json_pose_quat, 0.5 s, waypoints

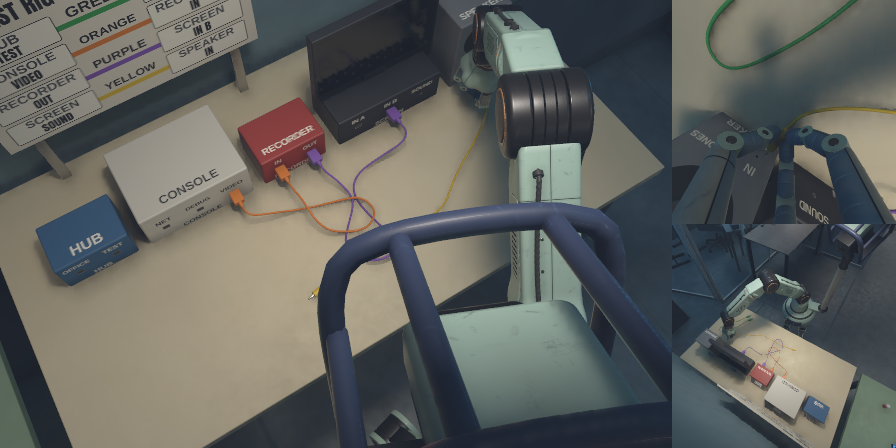R 443 -415 46, 13 -19 -97, 11 98 -18, 6, tips 0 -13 146, 7 6 144, -7 8 144. Base. Camera 11 304 1113, 34 -26 -90, -65 -76 -2
{"arm": {"position": [0.443, -0.415, 0.046], "rotation": [0.071, 0.048, 0.992, -0.094], "gripper": 0.006, "thumb": [0.000, -0.013, 0.146], "index": [0.007, 0.006, 0.144], "middle": [-0.007, 0.008, 0.144]}, "base": [0.000, 0.000, 0.000]}

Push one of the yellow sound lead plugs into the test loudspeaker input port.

{"arm": {"position": [0.448, -0.419, 0.045], "rotation": [0.073, 0.047, 0.992, -0.097], "gripper": 0.000, "thumb": [0.000, -0.004, 0.142], "index": [0.004, 0.002, 0.141], "middle": [-0.002, 0.000, 0.140]}}
